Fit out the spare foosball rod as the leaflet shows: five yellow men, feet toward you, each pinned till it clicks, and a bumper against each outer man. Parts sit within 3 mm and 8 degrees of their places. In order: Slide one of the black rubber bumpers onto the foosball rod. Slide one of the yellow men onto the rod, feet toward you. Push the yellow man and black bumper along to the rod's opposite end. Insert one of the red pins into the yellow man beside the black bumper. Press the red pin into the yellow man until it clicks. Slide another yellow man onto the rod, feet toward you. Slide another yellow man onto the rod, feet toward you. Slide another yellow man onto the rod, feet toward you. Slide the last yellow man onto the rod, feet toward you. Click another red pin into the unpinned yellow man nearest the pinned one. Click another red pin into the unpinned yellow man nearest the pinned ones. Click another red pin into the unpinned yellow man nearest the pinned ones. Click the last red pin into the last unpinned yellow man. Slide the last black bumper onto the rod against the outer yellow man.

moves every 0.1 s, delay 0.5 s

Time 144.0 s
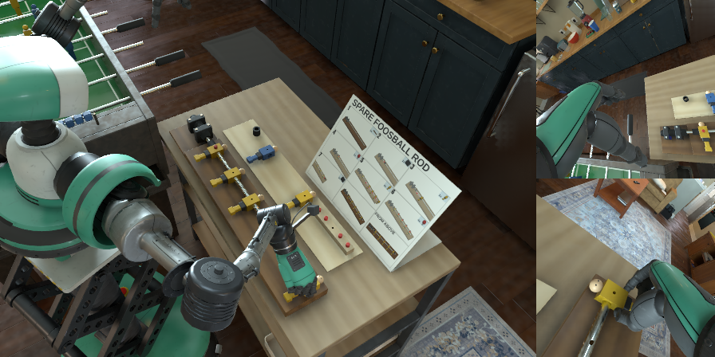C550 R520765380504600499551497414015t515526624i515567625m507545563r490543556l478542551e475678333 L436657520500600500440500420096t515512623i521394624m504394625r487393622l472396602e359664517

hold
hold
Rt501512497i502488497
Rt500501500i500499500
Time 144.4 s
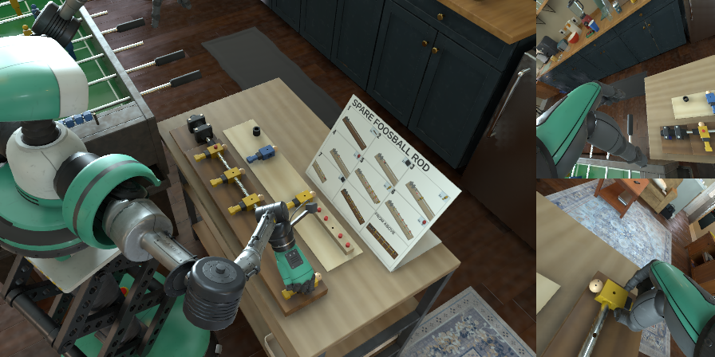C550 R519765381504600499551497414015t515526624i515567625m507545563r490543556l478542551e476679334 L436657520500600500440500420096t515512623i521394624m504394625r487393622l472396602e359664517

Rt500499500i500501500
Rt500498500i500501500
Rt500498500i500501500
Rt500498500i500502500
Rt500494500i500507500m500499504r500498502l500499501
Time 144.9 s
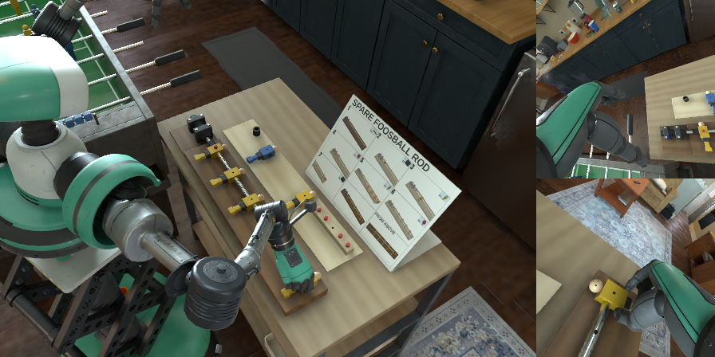C550 R519765382504600499551497414016t515526624i515568625m507545563r490543556l478542551e476679334 L436657520500600500440500420096t515512623i521394624m504394625r487393622l472396602e359664517

Ri500506500m500499506r500498506l501498505
Rm500500506r500499505l500499504
Rm500500506r500500503l500499503
R499500502500499502500m500500505r500500502l501498503
R497499507501496508500m500500504r500500502l501498503
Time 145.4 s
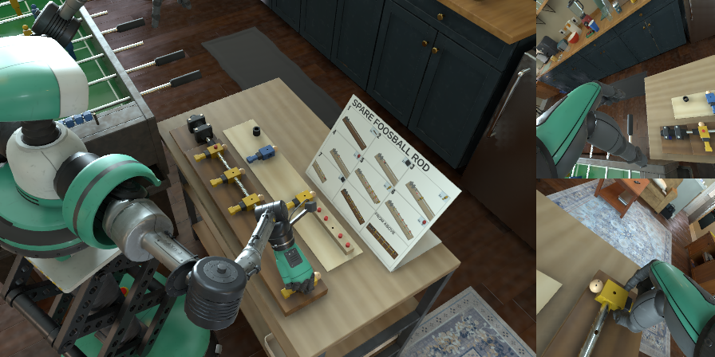C550 R519765382504600499551497414022t515522624i514572625m507544564r490542556l478542551e476679334 L436657520500600500440500420096t515512623i521394624m504394625r487393622l472396602e359664517

R492498516500491514500r500500502
R486497527497483518500r500500502l500500502
R483498532495479519500r500500502
R483498531494480518500r500500502l500501501
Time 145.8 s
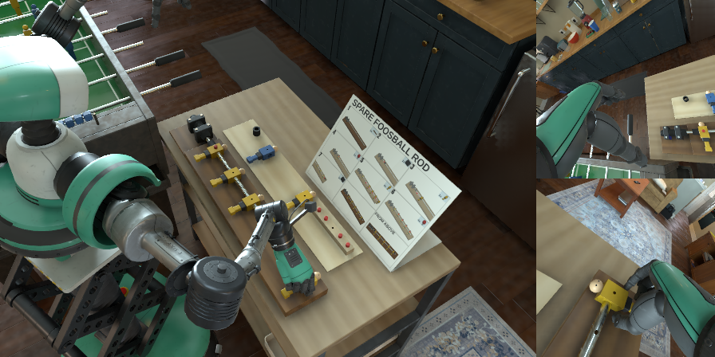C550 R519765382501600499553498415027t515518624i514576625m507544573r490541562l479539557e476679334 L436657520500600500440500420096t515512623i521394624m504394625r487393622l472396602e359664517

R482498530495484514500r500500502l500501501
R480498533496490509500
R478499536497495505500
R476500538499498502500
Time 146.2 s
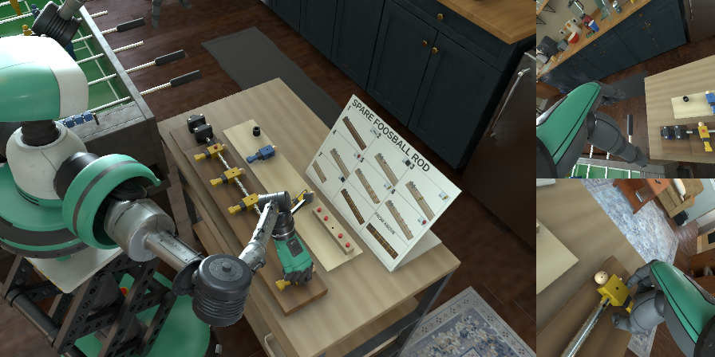C550 R513764392480598493568509428028t515518624i514577625m507544574r490540564l479538559e480683338 L436657520500600500440500420096t515512623i521394624m504394625r487393622l472396602e359664517

R478501536
R483500529
R489500520
R493501513
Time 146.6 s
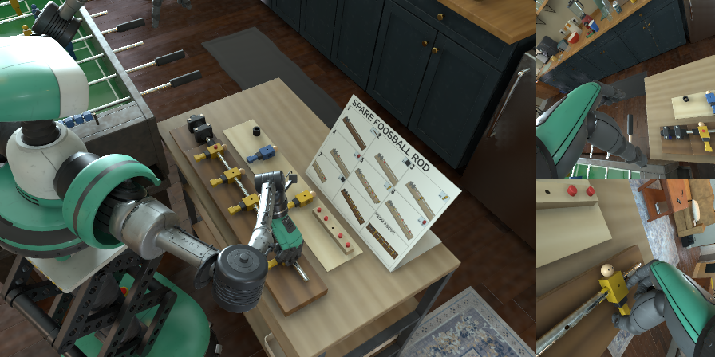C550 R504764406467593482578516439028t515518624i514577625m507544574r490540566l479539560e487690349 L436657519500600500440500420096t515512623i521394624m504394625r487393622l472396602e359664517

R495502507
hold
hold
hold
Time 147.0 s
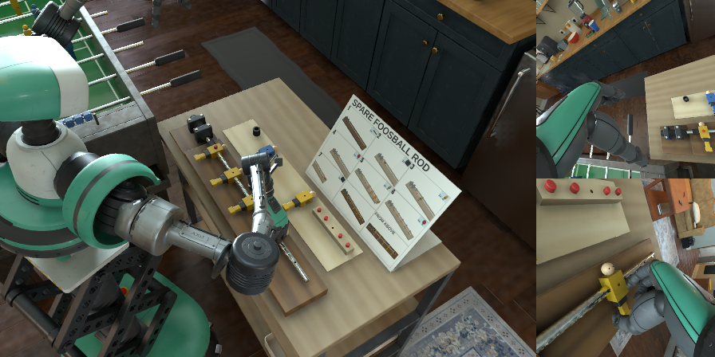C550 R496764418467593482578516440028t515518624i514577625m507544574r490540566l479539560e491697359 L436657520500600500440500420096t515512623i521394624m504394625r487393622l472396602e359664517

R501490499
R502480499500499500500
R502478500500494499500
R503483504501487499500
R505490509502477498500
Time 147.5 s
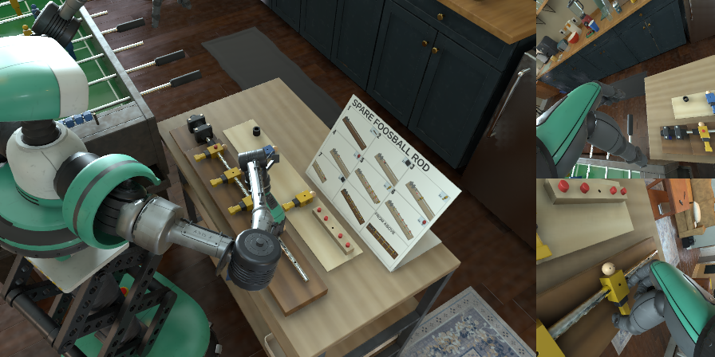C550 R495764420467593482578516440028t515518624i514577625m507544574r490540566l479539560e492698361 L436657520500600500440500420096t515512623i521394624m504394625r487393622l472396602e359664517

R507497513503468497500
R509500515504463496500
R509500514505462497500
R509500514505462498500
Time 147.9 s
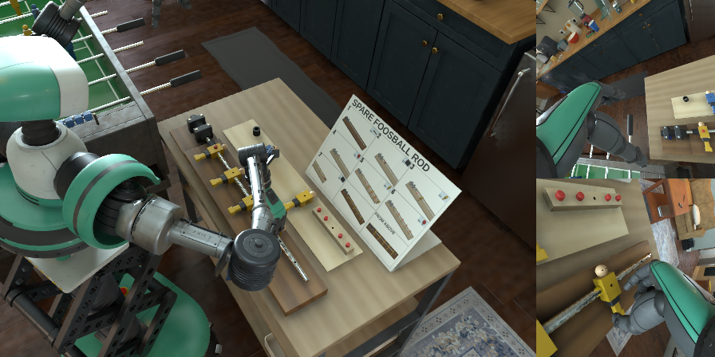C550 R496757420469593480582516445028t515518624i514577625m507544574r490540566l479539560e491696359 L436657520500600500440500420096t515512623i521394624m504394625r487393622l472396602e359664517

R509500514506462498500
R509500514507461499500
R510500513507461500500
R510500513506462501500
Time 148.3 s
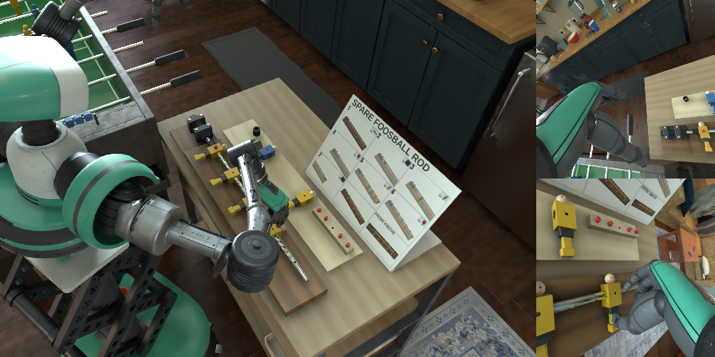C550 R500756426484595473599514489028t515518624i514577625m507544574r490540566l479539560e490694355 L436657520500600500440500420096t515512623i521394624m504394625r487393622l472396602e359664517

R510500513506462501500
R511500513507462502500e491492486
R512501513506462504500e495498492
R513501513505463504500
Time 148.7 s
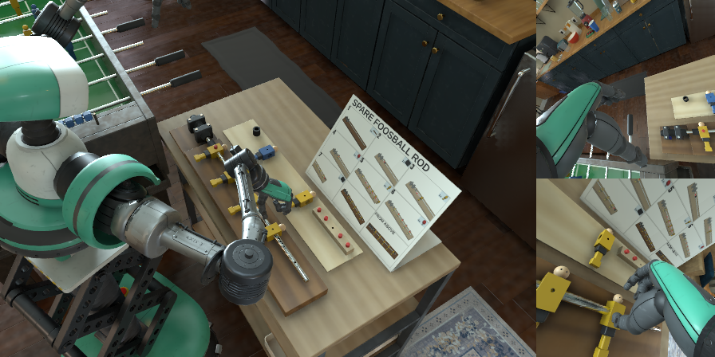C550 R504756432500597476588511546028t515518624i514577625m507544574r490540566l479539560e486688346 L436657520500600500440500420096t515512623i521394624m504394625r487393622l472396602e359664517

R512500513505464504500
R514502514505464505500
R516504517504464505500
R519506521502465505500
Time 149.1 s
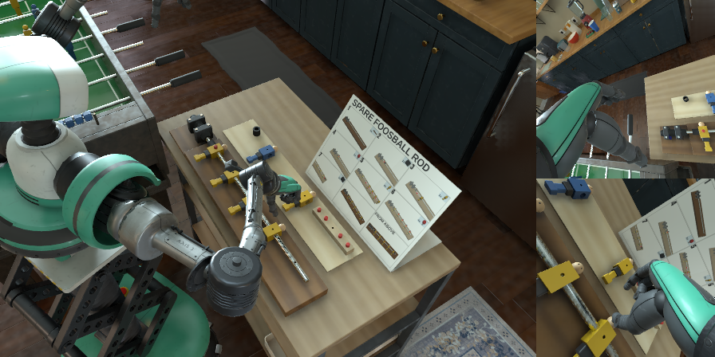C550 R510756439509599488543508590028t515518624i514577625m507544574r490540566l479539560e482685341 L436657520500600500440500420096t515512623i521394624m504394625r487393622l472396602e359664517

R520508525502466505500
R516508522502473504500e515518543
R511505515501482502500
R506501507500491500500
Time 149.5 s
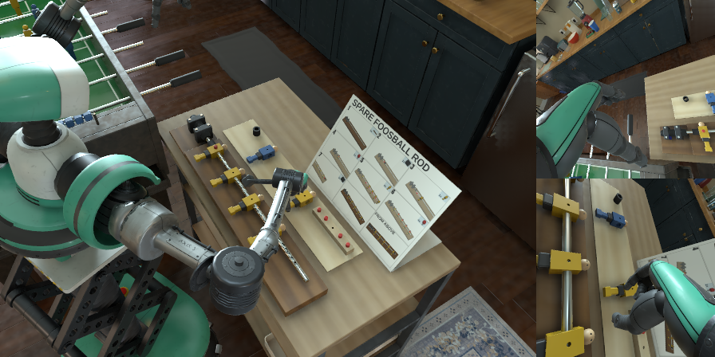C550 R515757444506600496497504600028t515518624i514577625m507544574r490540566l479539560e487689348 L436657519500600500440500420096t515512623i521394624m504394625r487393622l472396602e359664517

R501500501500497500500
hold
hold
R500508501
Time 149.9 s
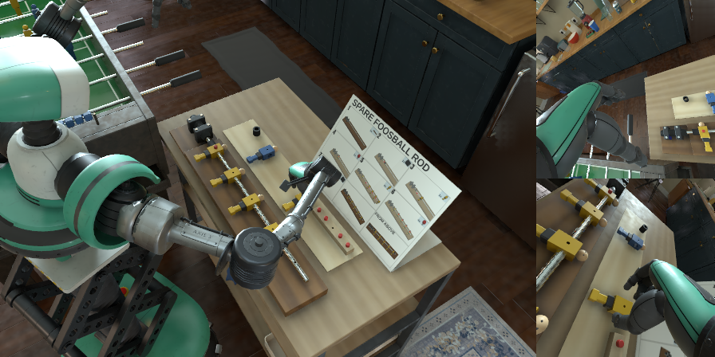C550 R522760453500600501454500589028t515518624i514577625m507544574r490540566l479539560e493697365 L436657520500600500440500420096t515512623i521394624m504394625r487393622l472396602e359664517

R499516502
R498519502
R498518501
R499516499
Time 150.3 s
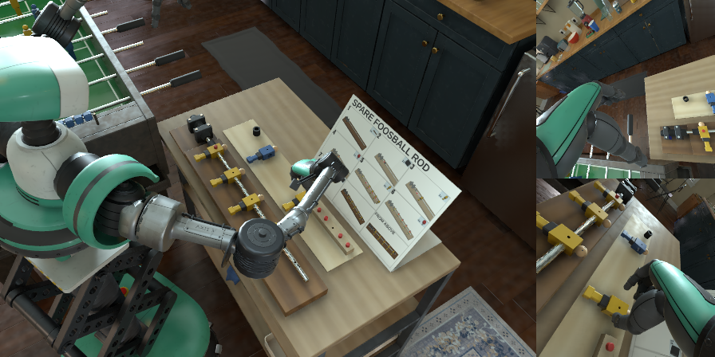C550 R523761454500600501449499586028t515518624i514577625m507544574r490540566l479539560e494698367 L436657520500600500440500420096t515512623i521394624m504394625r487393622l472396602e359664517

R500512499
R500506499
hold
hold
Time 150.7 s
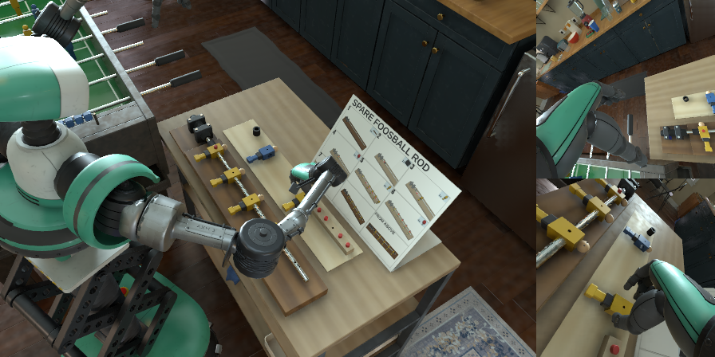C550 R522768455500600500450500586028t515518624i514577625m507544574r490540566l479539560e493700368 L436657520500600500440500420096t515512623i521394624m504394625r487393622l472396602e359664517

hold
R500500500t501505500i501495500
R500500500499500500500
Rt500504500i500495500
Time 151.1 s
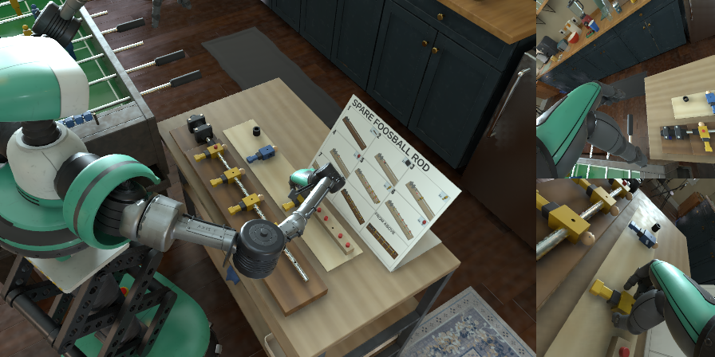C550 R522771455500600501450499586028t515518624i514577625m507544574r490540566l479539560e493702369 L436657520500600500440500420096t515512623i521394624m504394625r487393622l472396602e359664517

Rt500504500i500495500
Ri500495500
Rt500504500i500495500
Rt500499500i500499500
Rt500508498i501492498m500500499r500500499l500500499
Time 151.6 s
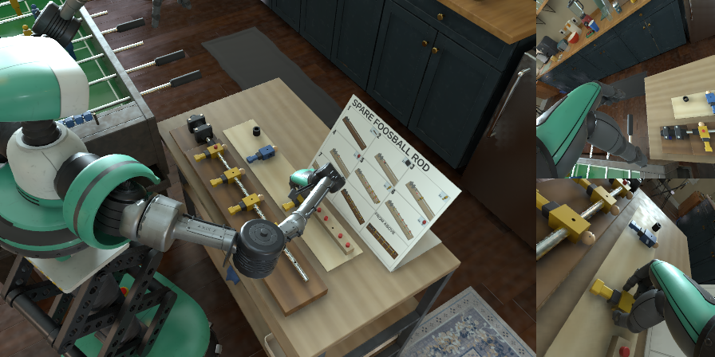C550 R522771455500600500450500586021t515522624i515572625m507544574r490540566l479539560e493702369 L436657520500600500440500420096t515512623i521394624m504394625r487393622l472396602e359664517

Rt501516496i502484495m500500497r500500497l501500497
Rt502521494i503480493
Rm500500497r500500497l501501497
Rt502521494i503480494m500500497r500500497l501500498
Rm500500497l500500498
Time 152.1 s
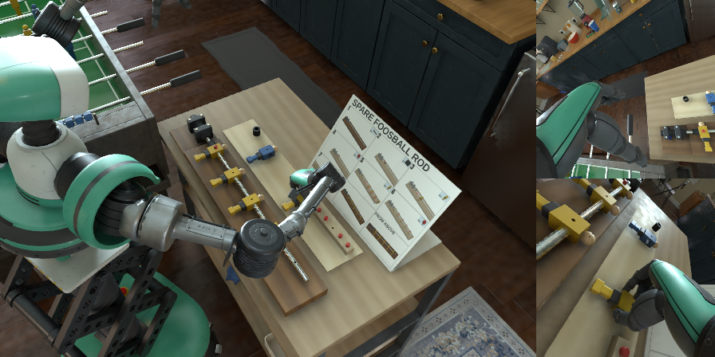C550 R522771455500600500450500586018t515523624i515569626m507544574r490540566l479539560e493702369 L436657520500600500440500420096t515512623i521394624m504394625r487393622l472396602e359664517

Rm500500497r500500497l500500498
hold
R500494500m500500497r500500497l500501498
R500485500
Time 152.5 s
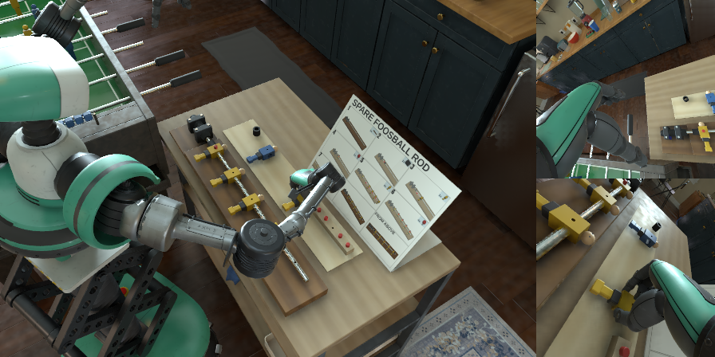C550 R522771455500600500450500586015t515525624i516566625m507544570r490540563l479540556e493702369 L436657520500600500440500420096t515512623i521394624m504394625r487393622l472396602e359664517

R501474498m500500497r500501498l500501498
R501466493
R501467480
R501478461m500501499r499501499l500501499
